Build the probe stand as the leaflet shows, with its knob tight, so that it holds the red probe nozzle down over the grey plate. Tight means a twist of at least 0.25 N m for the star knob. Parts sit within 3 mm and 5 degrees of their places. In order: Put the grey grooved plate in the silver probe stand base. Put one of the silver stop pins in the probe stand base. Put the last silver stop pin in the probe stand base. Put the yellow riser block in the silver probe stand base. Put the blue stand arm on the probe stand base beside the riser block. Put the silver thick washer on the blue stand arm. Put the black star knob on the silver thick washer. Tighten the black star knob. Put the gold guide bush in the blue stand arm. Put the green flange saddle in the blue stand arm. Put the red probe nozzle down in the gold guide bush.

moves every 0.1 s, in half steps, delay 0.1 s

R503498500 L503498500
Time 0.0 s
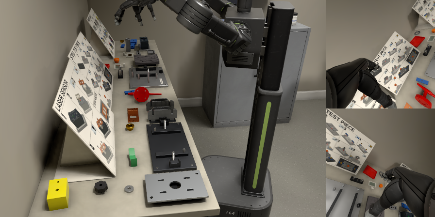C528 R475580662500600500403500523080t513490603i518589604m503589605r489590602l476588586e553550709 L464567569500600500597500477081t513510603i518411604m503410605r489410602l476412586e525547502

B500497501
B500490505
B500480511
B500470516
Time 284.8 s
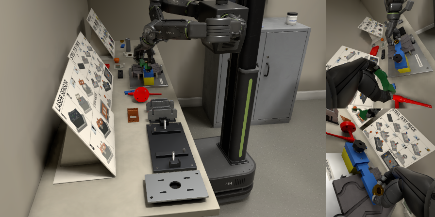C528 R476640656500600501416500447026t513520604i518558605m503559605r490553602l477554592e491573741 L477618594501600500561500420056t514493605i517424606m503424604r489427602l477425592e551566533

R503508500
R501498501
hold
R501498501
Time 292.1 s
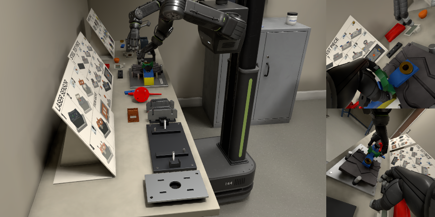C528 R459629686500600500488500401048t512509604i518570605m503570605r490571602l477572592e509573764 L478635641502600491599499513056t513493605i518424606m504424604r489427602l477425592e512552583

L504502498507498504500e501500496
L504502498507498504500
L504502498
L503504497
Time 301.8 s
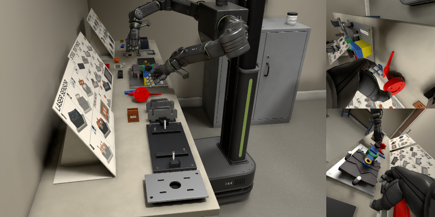C528 R459629686500600500488500401048t512509604i518570605m503570605r490571602l477572592e509574764 L485642579428554457525462411046t513490604i518431605m504431605r490431603l477430592e566576527

L493506493t500497500i500502500m500501500r500501500l500501500
L491508495t500492499i500504500m500502499e494510500
L491506495t500499500i500501500m500501500
L491508495
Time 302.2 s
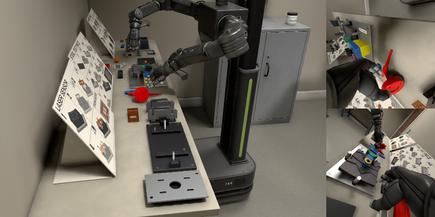C528 R459629686500600500488500401048t512509604i518570605m503570605r490571602l477572592e509574764 L484643578428554457524462411043t513488604i518433605m504432605r490431603l477430592e565577527

L491506495
L490506493
L490506493
L490506493e494508500
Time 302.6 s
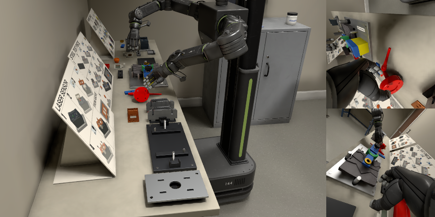C528 R459629686500600500488500401048t512509604i518570605m503570605r490571602l477572592e509574764 L482644577428554457525462411043t513488604i518433605m504432605r490431603l477431592e564578527

L491506495
L491506495t500498500i500502500m500502500r500503500l500502500
L491506495t500494500i500503500
L491508495t500498500i500502500m500502500r500502500
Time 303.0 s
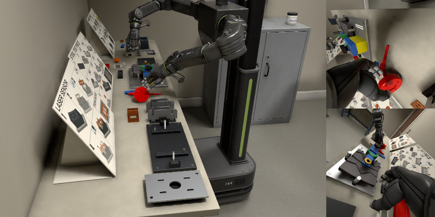C528 R459629686500600500488500401048t512509604i518570605m503570605r490571602l477572592e509574764 L480645576428554457525462411043t513488604i518433605m504432605r490432603l477431592e563579528

L491506495t500493499i500503500m500502499e496510502
Re499504499 L494504495t500502500i500500501m500501500
hold
Li500499500
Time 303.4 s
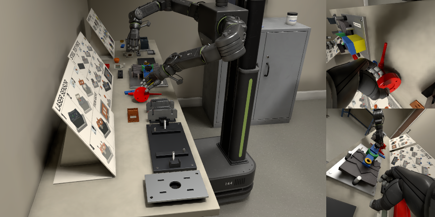C528 R459629686500600500488500401048t512509604i518570605m503570605r490571602l477572592e509575764 L478647575428554457524462411036t513484604i518435605m504435605r490434603l477432592e563580528

hold
hold
Lt500498500i500503500m500502500r500503500l500503500
Lt500495500i500505500m500505500r500506500l500505500
Lm500505500l500505500
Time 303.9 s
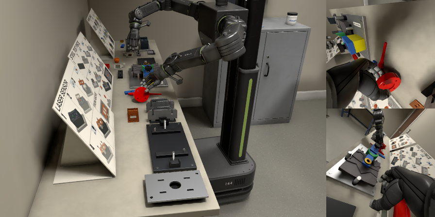C528 R459629686500600500488500401048t512509604i518570605m503570605r490571602l477572592e509574764 L478647575428554457524462411039t513486604i518435605m504435605r490434603l477433592e563579528

Lt500495500i500505500m500505500r500506500l500505500
Lt500496500i500505500m500505500r500506500l500505500
Lt500496500i500505500m500505500r500506500l500505500
Lt500496500i500505500m500505500r500506500l500505500
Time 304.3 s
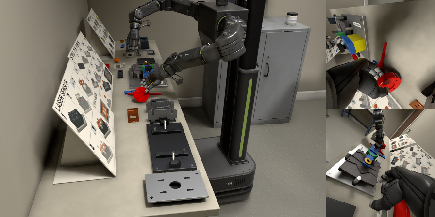C528 R459629686500600500488500401048t512509604i518570605m503570605r490571602l477572592e509574764 L478647575428554457524462411027t513481604i518442605m504441605r490442603l477439592e563579528

Lt500496500i500505500m500505500r500506500l500505500
Lt500496500i500505500m500505500r500506499l500505500
Lt500496500i500505500m500505500r500506499l500505500
Lt500501500i500505500m500505500r500501499l500505500
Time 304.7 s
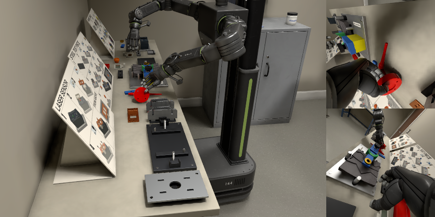C528 R459629686500600500488500401048t512509604i518570605m503570605r490571602l477572592e509574764 L478647575428554457524462411016t513477605i518448605m504448606r490449603l477446592e563579528

Li500501500m500506500l500505500
Lt501485495i500507497m500503498r500502499l500505500
Lt503468487i499513494m500506496r500503499
Lt505457477i499521490m500509494r500504499
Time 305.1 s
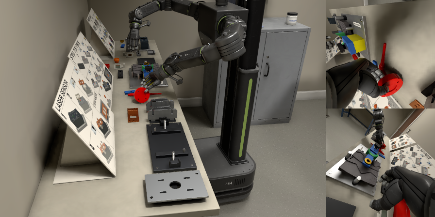C528 R459629686500600500488500401048t512509604i518570605m503570605r490571602l477572592e509574764 L478647575428554457524462411014t513477604i518451605m504451606r490450602l476452592e563579528

Lt505461478i498522489m500511494r501505498
Lt505462479i499523489m501512494
L501496501t504464480i500525488m501513494e501506499
L501490501
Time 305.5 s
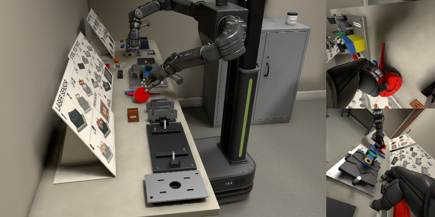C528 R459629686500600500488500401048t512509604i518570605m503570605r490571602l477572592e509574764 L478647575428554457524462411011t514473604i518449606m503450605r490451602l477453592e563579528

L501482501
L503472500e511500497
L501464501
L501460501
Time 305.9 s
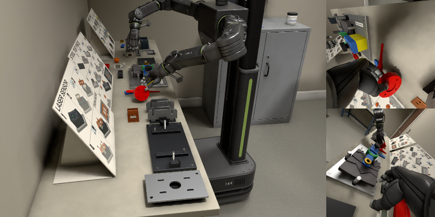C528 R459629686500600500488500401048t512509604i518570605m503570605r490571602l477572592e509574763 L478644575428554457525462411011t515473604i516449606m502451605r490452601l477453592e564580527

L500460500
L501466499t502463480r500503499
L503476500
hold
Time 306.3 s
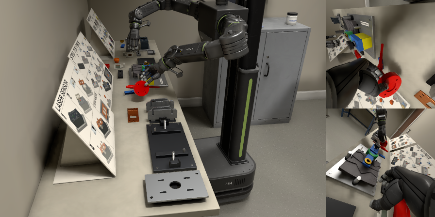C528 R459629686500600500488500401048t512509604i518570605m503570605r490571602l477572592e509574763 L478638575428554457524462411011t515473604i516449606m502451605r490452601l477453592e566578527

L501494501t501464479i500525487
hold
hold
hold
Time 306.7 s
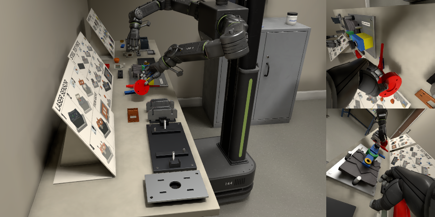C528 R459629686500600500488500401048t512509604i518570605m503570605r490571602l477572592e509574763 L478637575428554457524462411011t514473604i517449606m502450605r490452601l477453592e566578527

L501486501503498497500
L502472504504496493500
L500452506508494488500t500464480i499525488
L500440508509492484500
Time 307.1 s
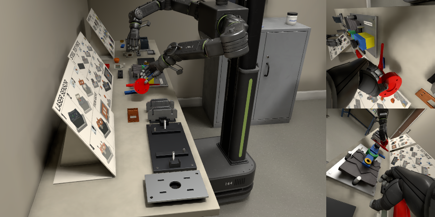C528 R459629686500600500488500401048t512509604i518570605m503570605r490571602l477572592e509574763 L478634576430556457525463411011t514473604i517449606m502450605r490452601l477453592e566577527

L499436513513492480500
L499442518514490475500
L500452524516488474500
L500458530517488472500e463458517
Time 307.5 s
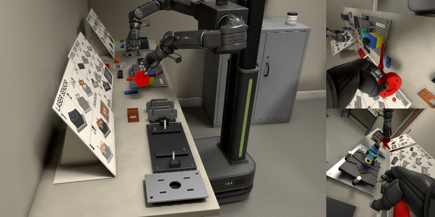C528 R459629686500600500488500401048t512509604i518570605m503570605r490571602l477572592e509574763 L478625578439567458525466409011t513473604i517449606m502450606r490451602l477453592e565571528

L500462533518488471500
L500464533518486471500
L502466534517486469500t500464480m502513493
L502466534517486469500
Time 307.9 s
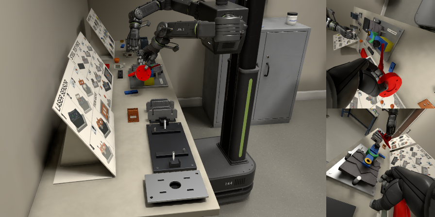C528 R459629686500600500488500401048t512509604i518570605m503570605r490571602l477572592e509574763 L478619583455580462527471408011t513473604i517449606m502450606r490451602l477453592e559565531

L502464534518488471500
L502464534518488471500
L502466534517488472500
L502466534518486471500
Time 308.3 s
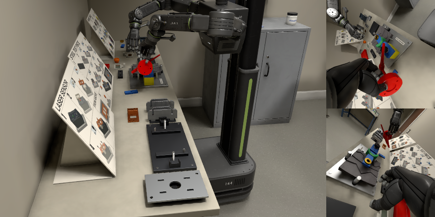C528 R459629686500600500488500401048t512509604i518570605m503570605r490571602l477572592e509574763 L479614589472590467529475407011t512473604i517449606m504450606r489450602l477453592e553561534

L502466534518486471500e467480524
L503466532518486471500
L503466532517488469500
L503468532517488469500
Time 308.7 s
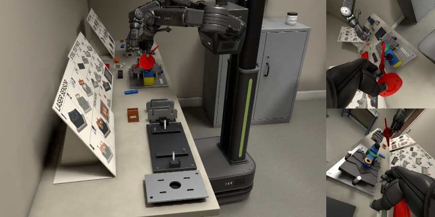C528 R459630686500600500488500401048t512509604i518570605m503570605r490571602l477572592e509574764 L479610594489596474532479407011t512473604i517450606m504450606r489450602l477453592e548557537

L503476535518488471500
L506486538517486472500
L508494539517486472500
L510496539518486471500
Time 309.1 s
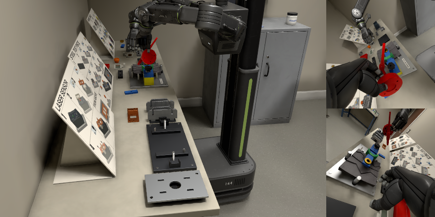C528 R459629686500600500488500401048t512509604i518570605m503570605r490571602l477572592e509574764 L480605601509598485536483408011t512473604i517450606m504450606r489450602l477453592e543556541

L509498541518486471500
L509498541518488471500e473504518
L509498541518488471500
L510500542517488469500
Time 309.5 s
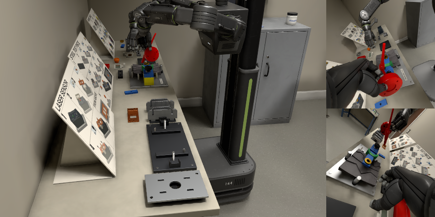C528 R459629686500600500488500401048t512509604i518570605m503570605r490571602l477572592e509574764 L482605608527596496540486409011t512473604i517450606m504450606r489450602l477453592e538557543

L510498542517486469500
L510498542518486471500
L512500540518486471500t502464481i499524488r501506498
L512500540518486471500
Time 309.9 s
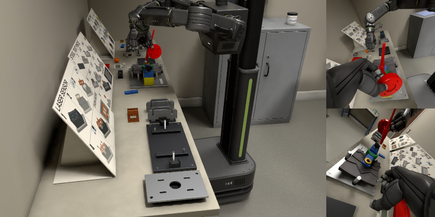C528 R459629686500600500488500401048t512509604i518570605m503570605r490571602l477572592e509574764 L484605615541591507544487411011t512473604i517450606m504450606r489450602l477453592e534559546

L512500540518486471500
L512500540517486472500
L510500533514488475500
L508500527512492481500e486528503
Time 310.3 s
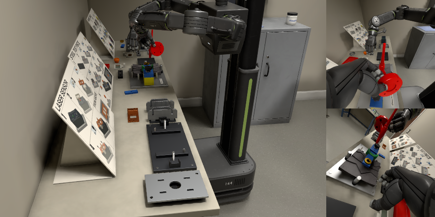C528 R459629686500600500488500401048t512509604i518570605m503570605r490571602l477572592e509574764 L486605623556580521549488414011t512474604i518450605m504450606r490450602l477453592e531562548

L506498517508494488500
L505498507505498494500
hold
hold
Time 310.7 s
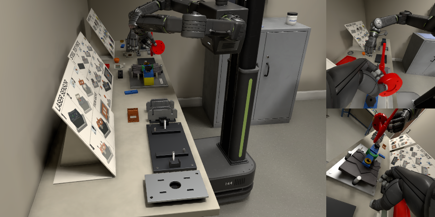C528 R459629686500600500488500401048t512509604i518570605m503570605r490571602l477572592e509574764 L487605626561575526551488415011t512474604i518450605m504450606r490450602l477453592e529565548

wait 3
L504500498
Lt503464480
hold
hold
B500500499
L503498500 B501504492
B503511479
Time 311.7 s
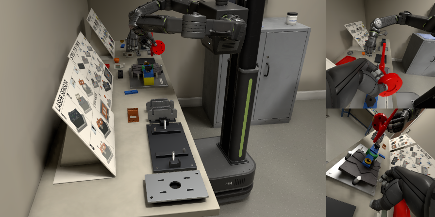C528 R459629686500600500488500401048t512509604i518570605m503570605r490571602l477572592e509574764 L487605626561575526551488415011t512474604i518450605m504450606r490450602l477453592e529566548

B506519464
B508525451
B510531439
B512535431
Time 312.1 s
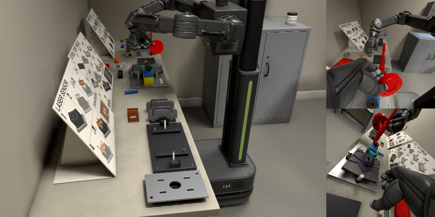C528 R462629691500600499479500402048t512509604i518570605m503570605r490571602l477572592e518574763 L484605628563575520542488410011t512474604i518450605m504450606r490450602l477453592e519566546

B513538426
B514538425
B513537426
Lt504464480r500506497 B512535432
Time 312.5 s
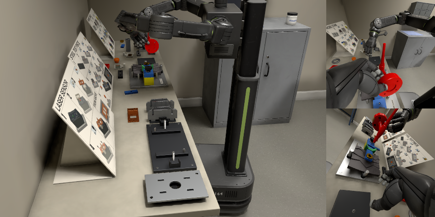C528 R469629700500600499459500409048t512509604i518570605m503570605r490571602l477572592e539574759 L478605634566575507523488403011t512474604i518450605m504450606r490450602l477453592e495566547

B510530441
B508524452
B505517466
B503510481
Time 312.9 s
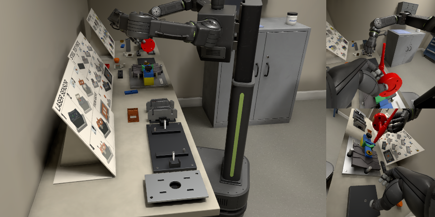C528 R476629706500600500444500417048t512509604i518570605m503570605r490571602l477572592e556574753 L473605640566575495506488401011t513474604i517450605m504450605r489451601l477453592e475566552

hold
hold
hold
L501504499500498500500 B500500500
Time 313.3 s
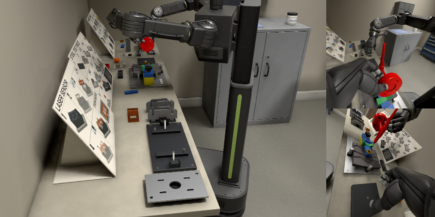C528 R478629708500600500441500419048t512509604i518570605m503570605r490571602l477572592e559574751 L473605642566575493502488401011t513474604i517450605m504450605r489451601l477453592e471566553

L500510497
L500520497497496500500
L500526497494494500500
L501530499494492500500
